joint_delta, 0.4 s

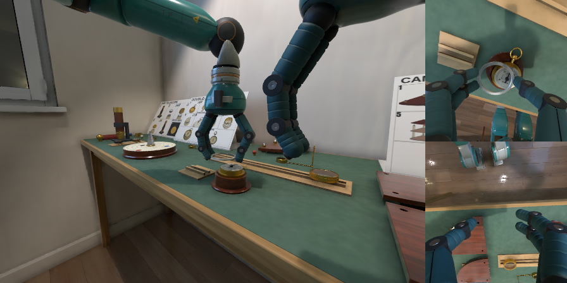R joints 133 40 -75 122 108 -86 30, 319 26 133, 0 0 -100, 15 99 0, 63, tips 0 -41 145, 12 39 146, -12 39 147. L joints 139 77 -111 116 -75 70 -22, 471 221 68, 0 1 -100, 15 -99 -1, 53, tips 0 36 145, 12 -35 146, -12 -34 147. Torso joints 355. Base. Camera 169 51 154, 82 54 -17, 55 -83 0

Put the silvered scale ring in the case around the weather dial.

R500500500500500500500501t500499500i500501500m500500500 L481473528507493497365485t500495499i500504499m500503500
